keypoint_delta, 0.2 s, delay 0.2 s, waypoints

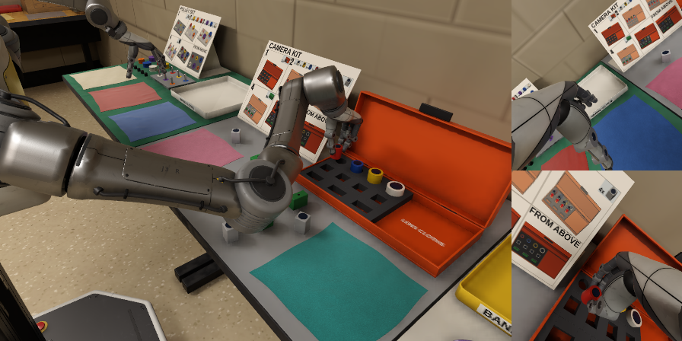R 227 490 843, -1 100 -1, 79 2 62, 22, tips 15 29 134, 26 68 135, 7 67 136, -11 46 60. L -388 406 1229, 0 100 0, -85 0 -53, 104, tips 9 10 133, 25 -112 135, 6 -113 135, -11 -113 131. Base. Camera 585, 0 56 83, 100 0 0

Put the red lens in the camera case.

R527527533513501513492499492t500513497i499494498m499493497r500500500 L500500500500500500500500500 B500499500
